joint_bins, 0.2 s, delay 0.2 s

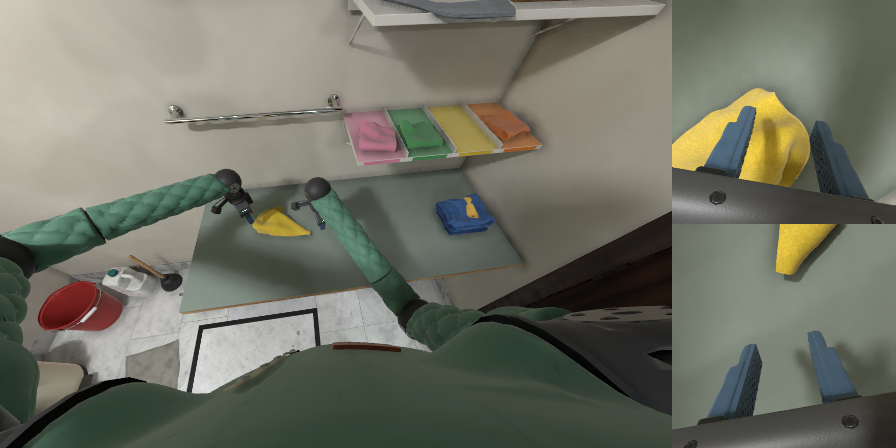R joints 15 6 -29 105 10 -110 110, 669 -27 860, 10 0 -99, 97 21 10, 40. L joints 59 48 -85 98 65 -73 -11, 747 270 854, 5 -1 -100, 89 45 4, 46. Torso joints 854. Base. Head -9 54. Camera 135 -7 1603, 57 -9 -82, -15 -99 0

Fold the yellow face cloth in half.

128 128 128 128 128 128 128 93 125 127 132 127 127 127 153 108 128 128 128 128 128 128
